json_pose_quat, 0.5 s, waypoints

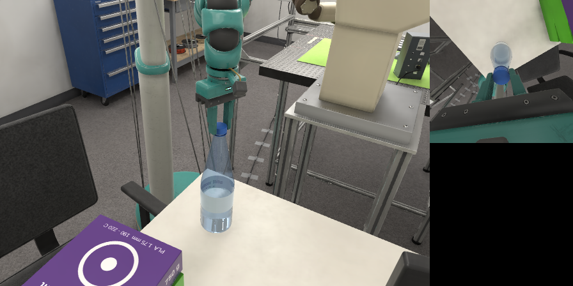R -12 -741 334, 0 -1 -100, -91 -41 0, 33. Camera -199 -1419 746, 21 81 -55, 97 -23 3
{"arm": {"position": [-0.012, -0.741, 0.334], "rotation": [0.003, 0.840, -0.542, 0.003], "gripper": 0.033}}

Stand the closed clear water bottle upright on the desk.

{"arm": {"position": [-0.015, -0.739, 0.333], "rotation": [-0.001, 0.841, -0.541, 0.001], "gripper": 0.023}}
